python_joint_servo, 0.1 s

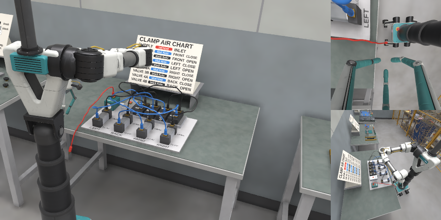R joints 78 21 -95 118 -101 79 131, 282 69 957, -7 13 -99, -83 54 13, 37, tips 0 -25 199, 21 12 200, -22 13 199. Torso joints 458. Base. Camera -1053 -671 1803, 86 14 -48, 18 -98 5
arm.servo_j([1.370, 0.373, -1.662, 2.066, -1.767, 1.383, 2.280])
arm.gripper.move(0.037)
arm.move_thumb(0.000, -0.025, 0.199)
arm.move_index(0.021, 0.012, 0.200)
arm.move_middle(-0.022, 0.013, 0.199)
torso.move(0.458)
base.move(0.000, 0.000, 0.000)

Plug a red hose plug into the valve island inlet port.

arm.servo_j([1.296, 0.385, -1.703, 2.135, -1.899, 1.353, 2.545])
arm.gripper.move(0.036)
arm.move_thumb(0.000, -0.024, 0.199)
arm.move_middle(-0.021, 0.013, 0.199)
torso.move(0.459)
